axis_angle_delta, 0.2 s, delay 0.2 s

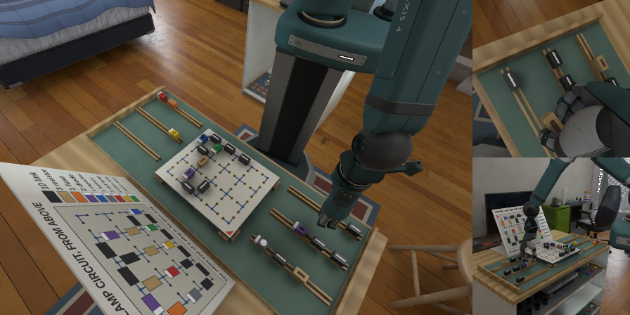R 461 202 104, -60 -5 -80, 80 6 -60, 11, tips 19 52 120, 23 79 99, 5 79 104. Base. Camera 785 68 599, -53 -20 -83, -43 90 5

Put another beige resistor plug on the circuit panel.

position: 0.7 -5.2 0.1; rotation: 0.00 0.00 1.00 13.7; gripper: 0.0; thumb: 0.1 0.7 -0.3; index: 0.0 -0.1 0.0; middle: 0.0 0.0 0.0
base: 0.0 0.0 0.0
